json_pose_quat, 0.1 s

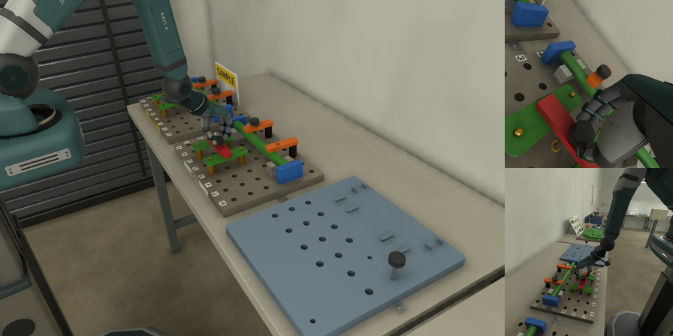R 523 96 953, 1 0 -100, 98 17 1, 21, tips 6 28 123, 25 63 125, 8 65 124. Base. Camera 73 -874 1529, 42 73 -54, 84 -53 -6
{"arm": {"position": [0.523, 0.096, 0.953], "rotation": [0.004, 0.643, 0.766, 0.003], "gripper": 0.021, "thumb": [0.006, 0.028, 0.123], "index": [0.025, 0.063, 0.125], "middle": [0.008, 0.065, 0.124]}, "base": [0.000, 0.000, 0.000]}

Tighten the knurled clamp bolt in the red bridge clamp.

{"arm": {"position": [0.523, 0.093, 0.953], "rotation": [-0.032, 0.694, 0.718, 0.037], "gripper": 0.006, "thumb": [0.024, 0.064, 0.107], "index": [0.021, 0.048, 0.119], "middle": [0.006, 0.047, 0.117]}}
